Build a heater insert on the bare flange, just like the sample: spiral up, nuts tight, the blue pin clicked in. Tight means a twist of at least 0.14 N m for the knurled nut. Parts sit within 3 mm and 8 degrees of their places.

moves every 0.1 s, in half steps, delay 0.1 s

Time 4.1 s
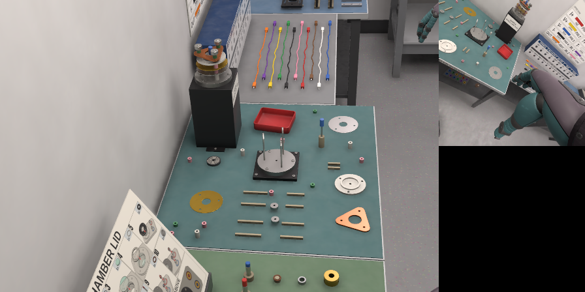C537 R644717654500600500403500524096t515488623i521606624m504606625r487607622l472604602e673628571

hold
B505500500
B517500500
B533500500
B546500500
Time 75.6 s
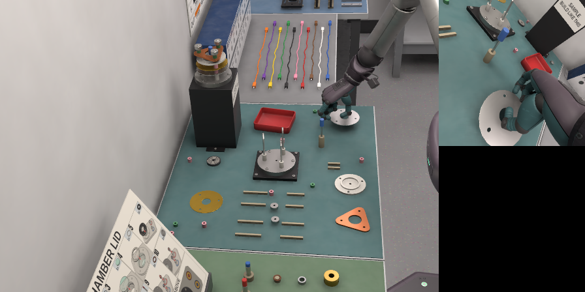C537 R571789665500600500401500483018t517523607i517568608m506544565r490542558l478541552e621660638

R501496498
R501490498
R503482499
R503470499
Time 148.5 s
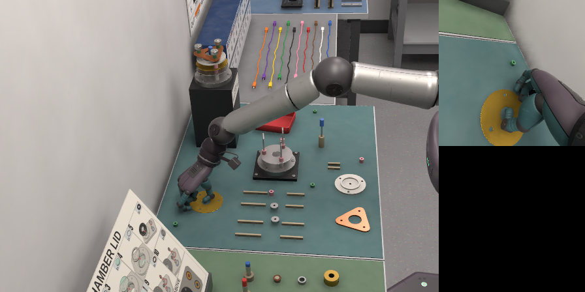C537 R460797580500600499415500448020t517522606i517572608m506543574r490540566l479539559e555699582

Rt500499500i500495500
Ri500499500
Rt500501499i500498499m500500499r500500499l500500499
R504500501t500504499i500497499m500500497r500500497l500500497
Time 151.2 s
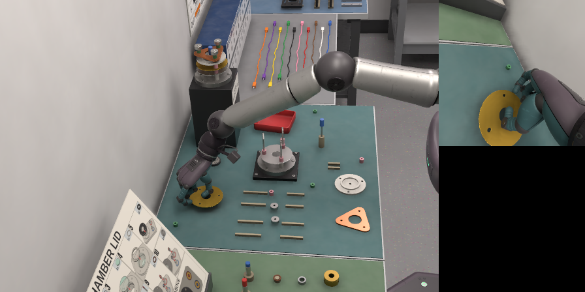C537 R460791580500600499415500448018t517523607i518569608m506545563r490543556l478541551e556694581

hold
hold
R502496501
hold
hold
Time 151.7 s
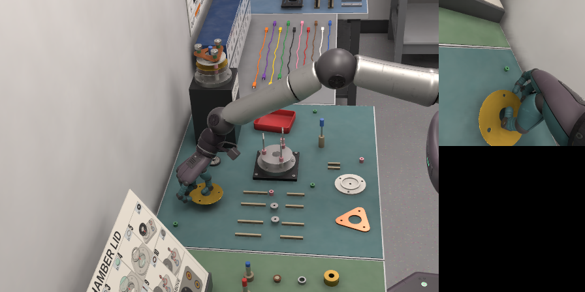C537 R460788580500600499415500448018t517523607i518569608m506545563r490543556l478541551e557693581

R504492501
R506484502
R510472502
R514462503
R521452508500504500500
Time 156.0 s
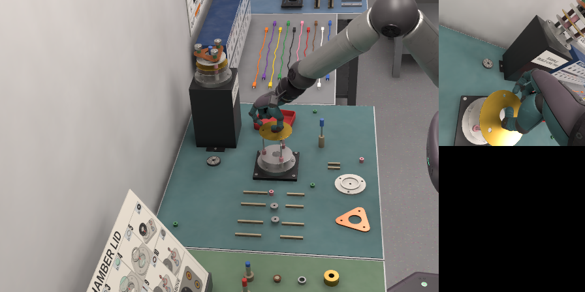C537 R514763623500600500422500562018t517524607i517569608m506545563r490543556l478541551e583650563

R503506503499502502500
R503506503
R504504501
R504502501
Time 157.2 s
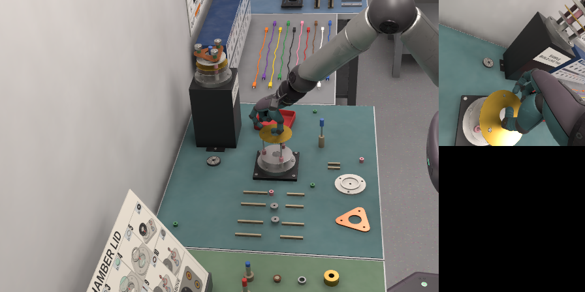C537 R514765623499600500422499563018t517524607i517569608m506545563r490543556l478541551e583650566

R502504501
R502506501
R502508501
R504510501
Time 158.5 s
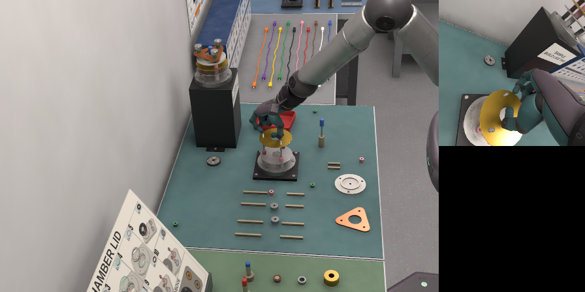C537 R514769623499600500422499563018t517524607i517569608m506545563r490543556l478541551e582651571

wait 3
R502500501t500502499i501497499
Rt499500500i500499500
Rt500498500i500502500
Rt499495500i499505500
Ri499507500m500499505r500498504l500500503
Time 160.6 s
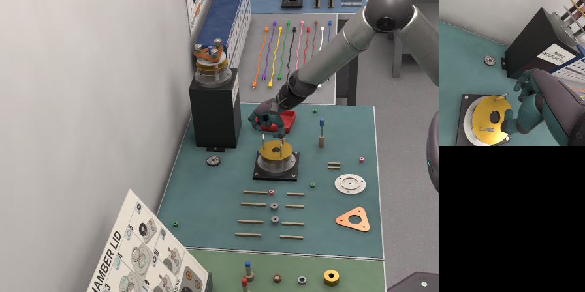C537 R514769623499600499422500563025t516519607i516575607m506543574r490540566l479539559e582651570

R504478501
R504466499
R504458499
R502452494500502500500
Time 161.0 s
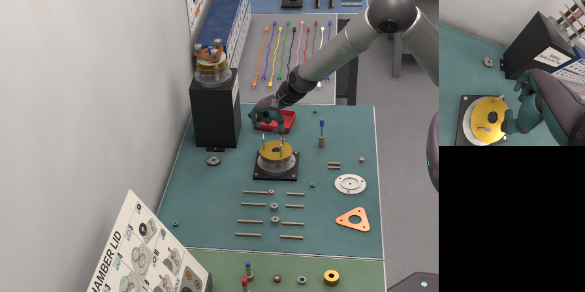C537 R514764623499600500422499563025t516519607i516575607m506543574r490541566l479539559e583650565

R502458488500508500500t500498500i500502500
R500466477500516500500
R500480466500524500500t499496501i499504501
R499488457500530500500
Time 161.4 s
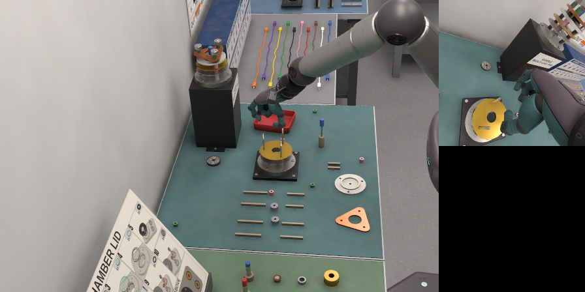C537 R514758619499600499428500569029t516517607i516577608m506543574r490541566l479539559e584653550

R498492452500534500500t499496504i499504505
R499494451500534500500
R500494449500536500500t500496505i500504506e503594386
R501494449500536500500i500503504e507594398
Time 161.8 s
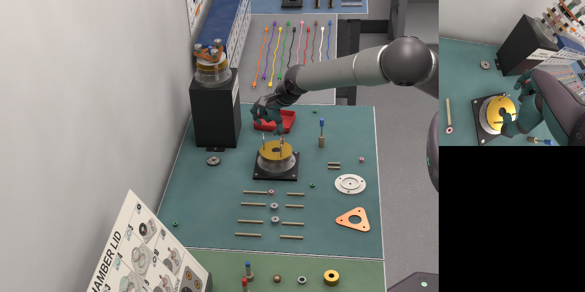C537 R514757610499600499444500583035t515512611i515582613m506543574r490541566l479539559e584667528

R501494449500536500500t500496506i500504506
R501494449501536498500i500503505
R501494451501534498500t500496507i500502506
R501494456501532498500t500497505i500502504
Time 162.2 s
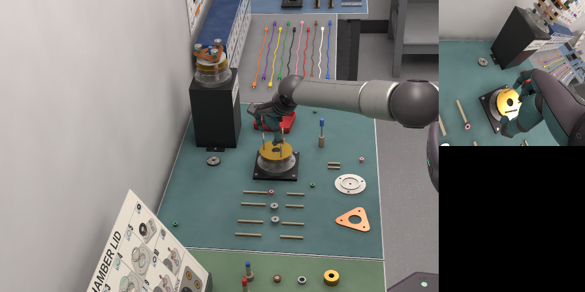C537 R514756601499600500463500593042t515507618i515587620m506543574r490541566l479539559e586682514

R501496462500528500500t500497505i500502504
R501498473500520500500i500502502
R502498484500512500500
R502498494
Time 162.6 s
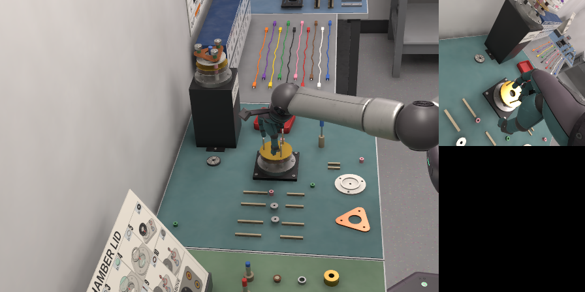C537 R513755595499600501476499597046t515505623i515589624m506543574r490541566l479539559e588688510

R503498499498502499500
hold
hold
hold
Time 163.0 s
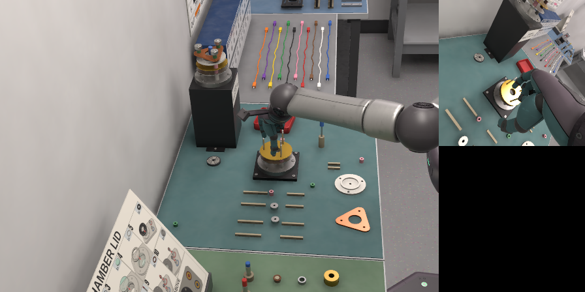C537 R513755595500600500477500597047t515505623i515589624m506543574r490541566l479539559e588688510

Rt500498501i500502501
Rt500493501i500508501
Rt500487501i500513501
Rt500486499i500512499
Ri500508499
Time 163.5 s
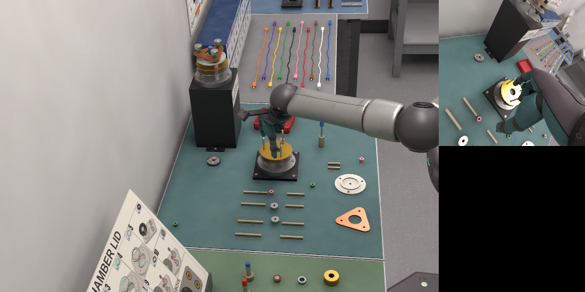C537 R513755595500600500477500597066t515492624i515602624m506543574r490541566l479539559e588688510

hold
hold
Rt500499500
hold
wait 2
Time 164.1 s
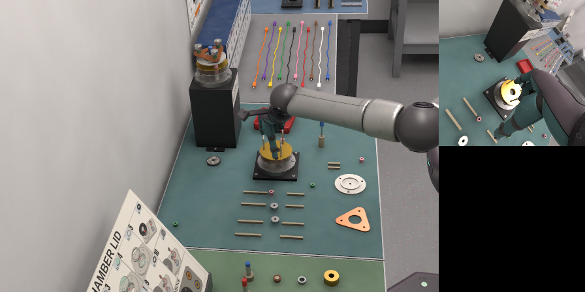C537 R513755595500600500477500597071t515487623i515604624m506543574r490541566l479539559e588688510

R503500499500502500500t500502501i500498501
R502502494500504500500t500506502i500494502m500500498r500500498l500500499
R503506486500508500500t500510501i500490501m500501500r500499500l500499500
R502508482500510500500t500514501i500490501m500500501
R504510476500512500500t500511500i500490500m500500501r500500501l500500501
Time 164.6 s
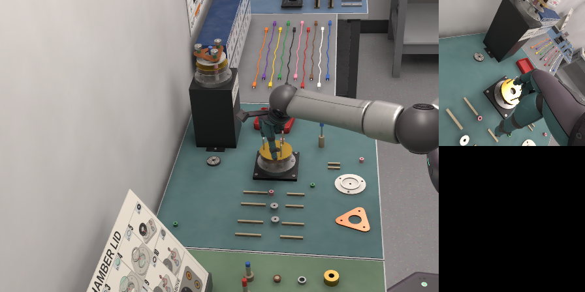C537 R514756593500600500480500598059t515496625i515595626m506544573r490540565l478539559e588690509

R503512475500514500500t500510500i500491500
R503518475500514500500t500511500i500491500
R504526478500512500500t500512500i500491500e502536488
R502544484500510500500t500510500i500491500
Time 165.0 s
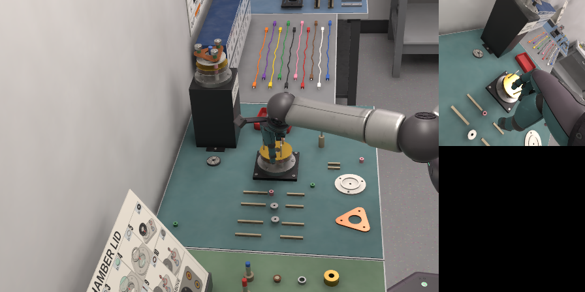C537 R514759589500600500488500599039t515510625i515584626m506544574r490540566l478539560e589695507

R502562488t500509500i500490500
R502578494t500509500i500489500
R503586499t500508499i500493499
R504582501t500501499i500494499e490546498
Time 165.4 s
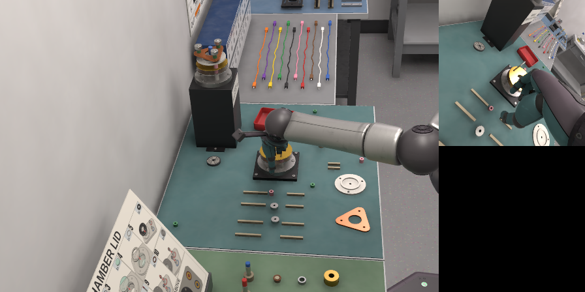C537 R514770587500600500492500600021t515521625i515572626m506544574r490540566l478539560e587703506

R504572501t500505499i501491498m500500498r500500498l501500498e492544499
R503556503t500499500i500499500m500500501r501500500l501500500
R504544501t500504499i500496499m500500499r500500499l500500499
R502526501499500502500t500501501i499503501m500500501r500500501l500500501
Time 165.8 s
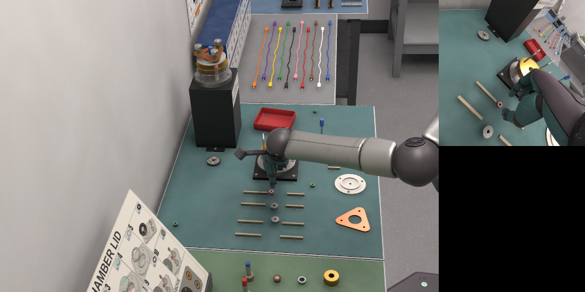C537 R514783587500600500492500600015t515524624i516566625m506543574r490540565l479539559e586709506

R502516501t500502500i500498500l500500499
Rt501506499i501494499m500500497r500500498l500500498
Rt500499500i500502500m500500501r500500501l500500501
Rr500500501l500500501
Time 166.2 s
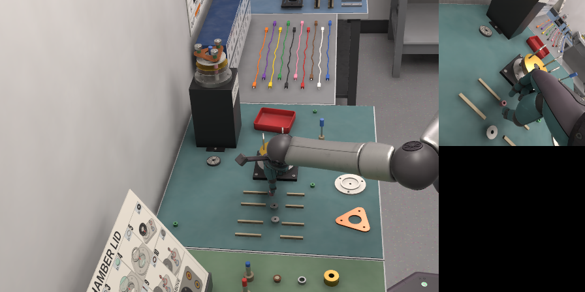C537 R514786587500600500492500600009t516529623i516563624m506543572r490540565l479539558e586710506

Ri499505501
hold
R502500501
R502506501
R503514503
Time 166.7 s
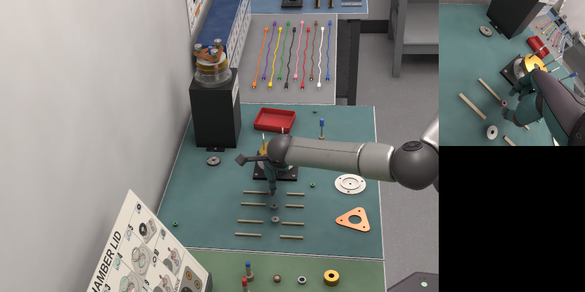C537 R514786587500600500492500600015t515525624i515568625m506543575r490540566l479539559e586710506

R503522503
R503526503
R502526501
R502520501
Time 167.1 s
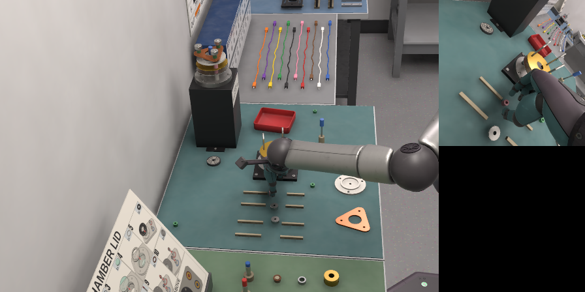C537 R514790587500600500492500600016t515525624i515568625m506543575r490540566l479539559e585712506

hold
hold
hold
Rt500505500i500495500
hold
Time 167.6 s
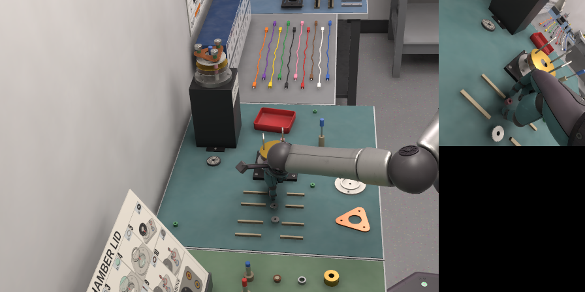C537 R514792587500600500492500600015t515525624i515568626m506543575r490540566l479539559e585713506

Ri500494500
Rt500504500i501494500
Ri501494500
Rt500503500i501494500
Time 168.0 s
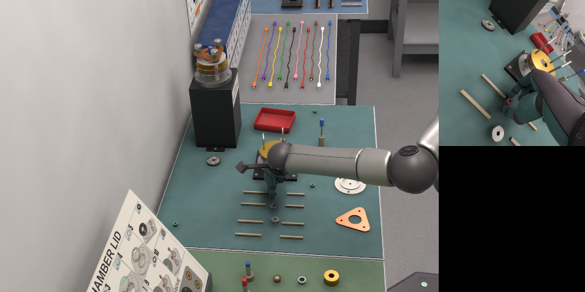C537 R514792587500600500492500600006t515531624i516561626m506543575r490540566l479539559e585713506

Rt499504500i500494500
Ri500494500
Rt500501500i500496499
Rt501506498i501493497m500500498r500500498l500500499
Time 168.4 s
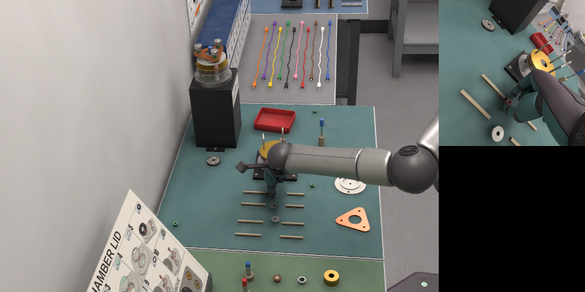C537 R514792587499600500492500600002t514533625i516557627m506543575r490540566l479539559e585713506

Rt502511496i502490495m500500497r500500497l501500497
Rm500500497
Rt502512497i502490497m500500497r500500497
Rt502511497m500500497r500500497l500500498
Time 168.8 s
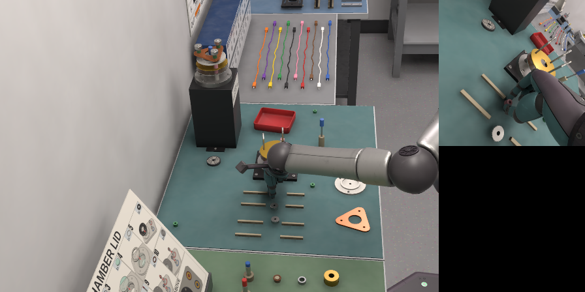C537 R514792587500600500492500600001t515534624i516556625m506543572r490540563l479539557e585713506

Rm500500497l500500498
R501494503i501489496m500500497r500500497l500500498
R501484503m500500497l500501498
R503468503500498500500m500500497r500501497l500501498e506486496
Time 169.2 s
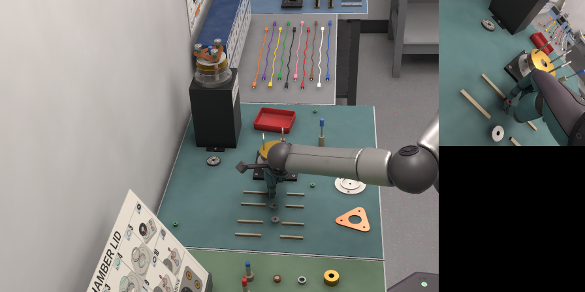C537 R514792587500600500492500600001t515534624i516556626m506544568r490540560l479539554e585713507

R504452501500494500500e508474495
R504436501500484500500m500500497r500501498l500501498e516456491
R504426501500474500500e520438492
R505416504500464500500e522422497
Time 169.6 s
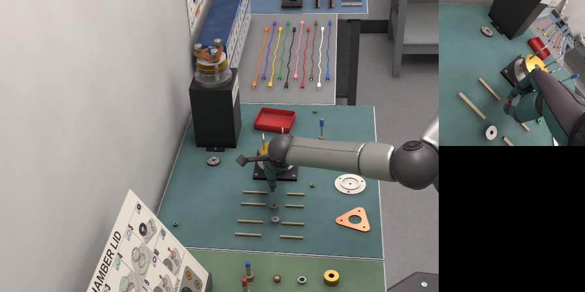C537 R514783587500600500486500599001t515534624i516556626m506544565r490541558l479541552e587706505

R505412504500458500500m500501498r500501499l500501499
R505414504500456500500
R504418506500456500500
R505432508500456500500r499501499
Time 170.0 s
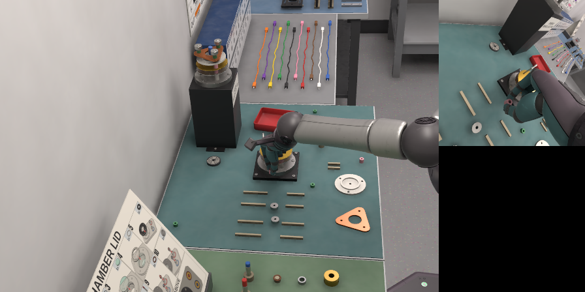C537 R514768587500600500462500592001t515534624i516556626m506545563r490542557l478542551e592688507

R506448513500456500500
R509468516500456500500e511400553
R510480519499456502500e507398569
R512486519500456500500
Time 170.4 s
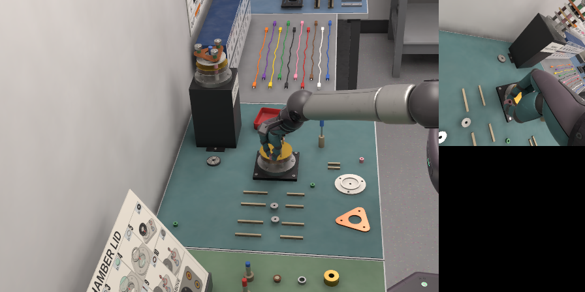C537 R515759589500600500438500579001t515534624i516556626m506545562r490542556l478542551e594669516

R511488521500456500500
R511490521500456500500
R510490521499456502500
R511490521499456502500
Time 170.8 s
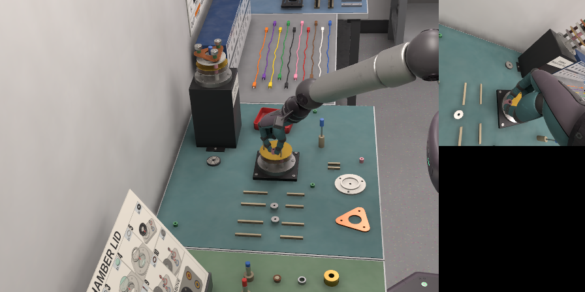C537 R516758593500600500419501559001t515534624i516556626m506545562r490542556l478542551e595651538

R510486521499454502500
R512486519500454500500
R511484521500454500500
R514488526500456500500e527474629
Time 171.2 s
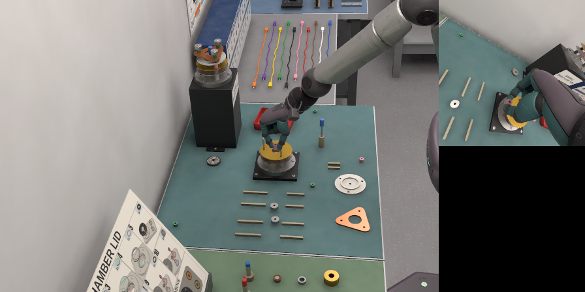C537 R518756596500600499406501535001t515534624i516556626m506545562r490542556l478542551e599639565

R516492538499458502500e525486618
R520500550499464502500
R521506554499470502500
R518512549499480502500
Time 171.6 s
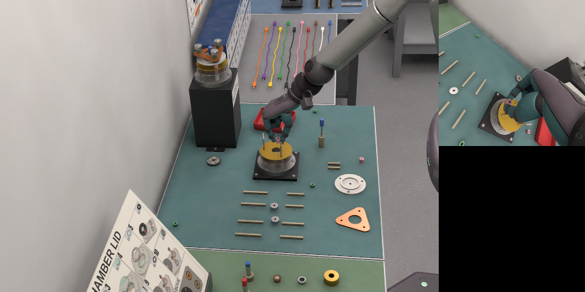C537 R521756603500600500401500511001t515534624i516555626m506545562r490542556l478542551e603638584

R515514535
R510510521
R507506511500498500500
R504504506
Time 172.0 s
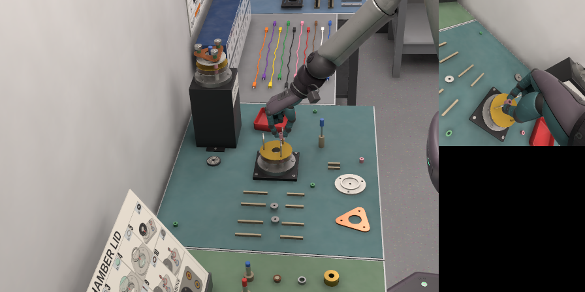C537 R523758609500600499400500505001t515534624i516555626m506545562r490542556l478542551e603638590

hold
hold
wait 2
R502502501
R500504500
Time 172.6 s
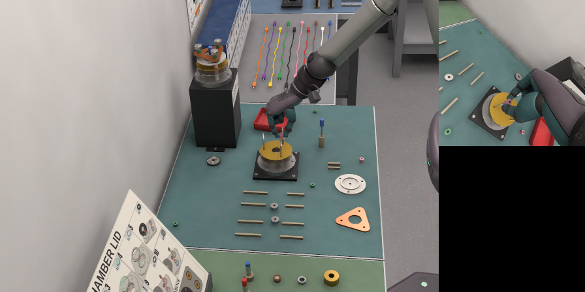C537 R523758609500600500400500504001t515534624i516555626m506545562r490542556l478542551e603639590

R500506500
R500506500
R502506501
R504506501
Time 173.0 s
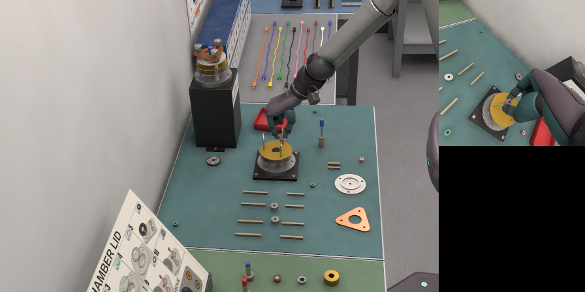C537 R522760609500600500400500504001t515534624i516555626m506545562r490542556l478542551e602639592

R504504501
R502504501
R502504501
R502504501
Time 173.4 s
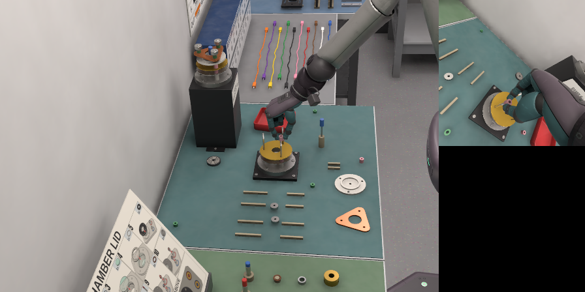C537 R523761609500600500400500504001t515534624i516555626m506545562r490542556l478542551e601640593

R502504501
R504504501
R503506499
R503506499
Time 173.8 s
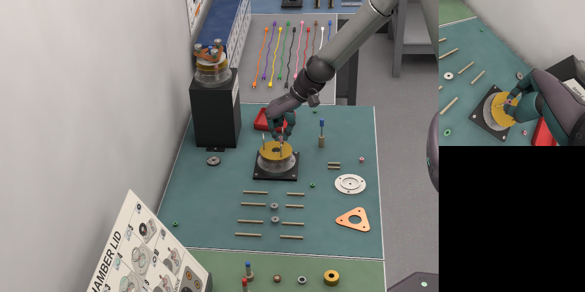C537 R523761609500600500400500504001t515534624i516556626m506545562r490542556l478542551e601640594

R503506499
R504506501
R504508501
R504508501
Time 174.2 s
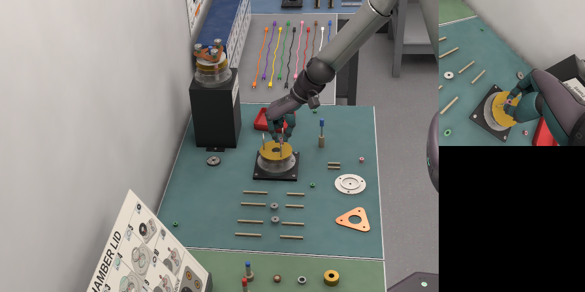C537 R523763609500600500400500504001t515534624i516556626m506545562r490542556l478542551e601641596

R503508499
R503508499
hold
hold
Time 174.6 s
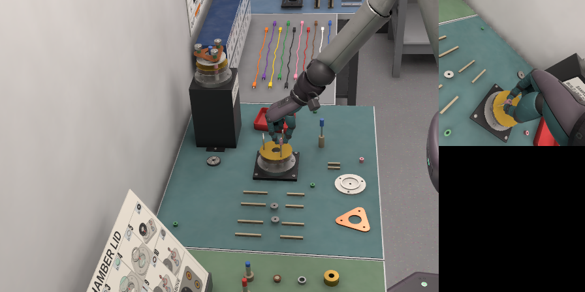C537 R523764609500600500400500504001t515534624i516556626m506545562r490542556l478542551e600642597

R504500501
hold
hold
Rt501508498i501492497
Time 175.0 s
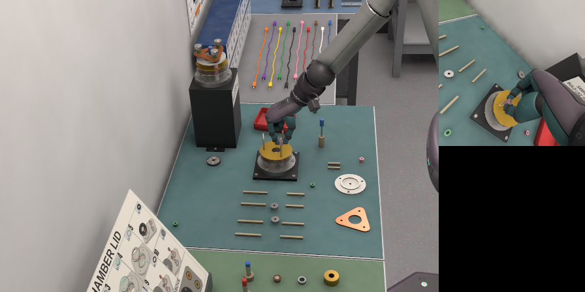C537 R523765609500600500400500504001t515534624i516556626m506545562r490542556l478542551e600642598

Rt500503499i500497499
R503498499t500499500i500501500
Rt500496500i500503500
Rt500495500i499504500
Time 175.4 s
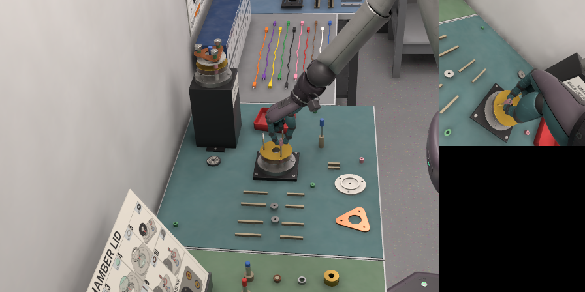C537 R523765609500600500400500504003t515533624i516558626m506545562r490542556l478542551e600642597

R502498501t500491500i499512499m500499505r500500503l500498504
Rt500496500i499509499m500499504r500499504l500499503
Rm500499507r500498507l501498506
Rt500499500i500502500m500500504r500499504l501500503
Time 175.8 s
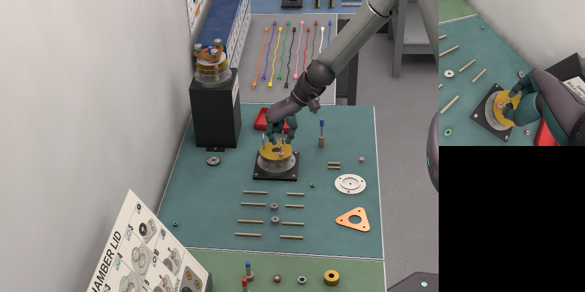C537 R523765609500600500400500504015t515526624i515567625m507544566r490542559l478541554e600642597

R502496501t500499500r500501504l500500503
R502492501m500500502r500500502l500500502
Rm500500502r500500502
Rm500500502
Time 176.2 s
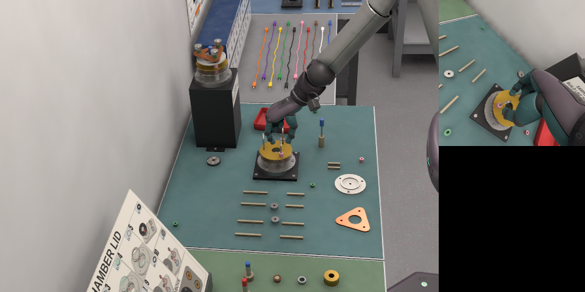C537 R523764609500600500400500504016t515525624i515569625m507543570r490541564l478540558e601641596

Rm500500502r500499501l500500501
Rm500500502r500499501
Rm500500502
R503498499r500500501l501499501
R503492499
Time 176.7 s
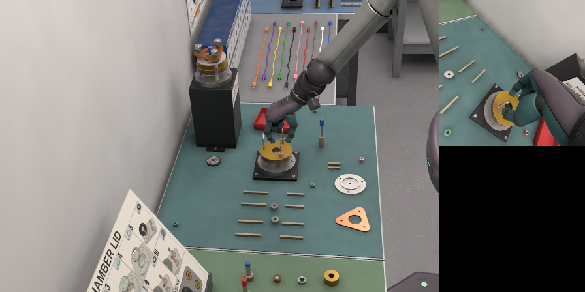C537 R523764609500600500400500504016t515525624i515569625m507543573r490540566l478540559e601641596

R502484501m499500501
R502472505
R502464511
R506464530500502500500
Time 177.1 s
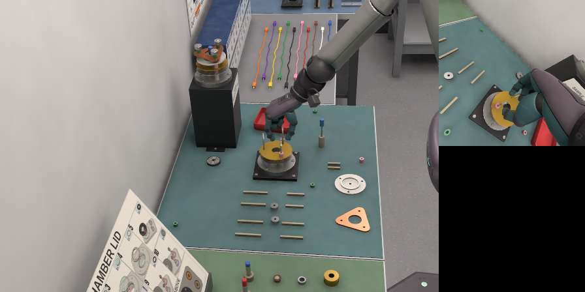C537 R523760610500600500400500504015t515525624i515569625m506543574r490540566l479539560e602639592

R509472550
R511484574500504500500
R513494592500504500500
R514500603500504500500
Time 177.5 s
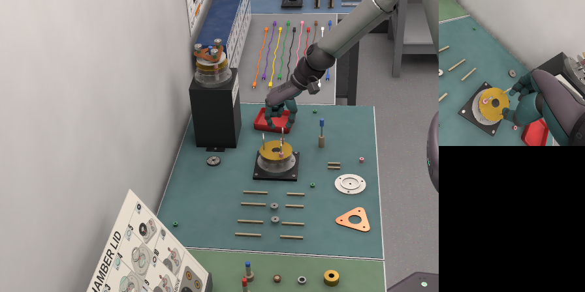C537 R524756621500600500400500506015t515525624i515569625m506543574r490540566l479539560e603639593

R515504605500504500500
R516510602500504500500
R515518593500504500500
R512538572e477532547
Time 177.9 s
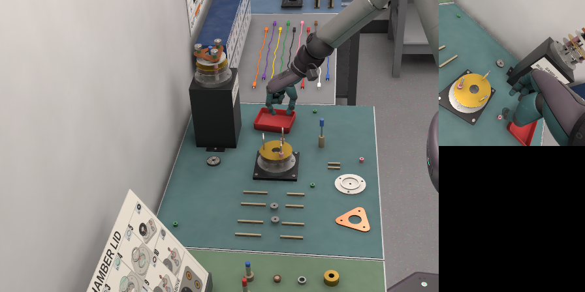C537 R526758639500600499400500508015t515525624i515569625m506543574r490540566l479539560e600643601

R509560552e472538554
R505582532e471546562
R503592522
R502588513
